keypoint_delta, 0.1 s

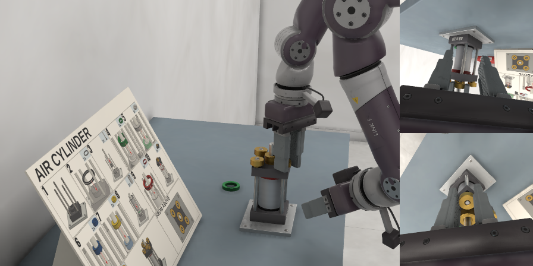R 171 492 1164, 0 100 0, -76 -1 -65, 25. L 223 545 1084, -44 57 69, -85 0 -53, 42. Base. Camera 633, 0 35 94, 100 -1 0

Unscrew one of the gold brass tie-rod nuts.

R504501503472500491526500512 L500500500 B500500500
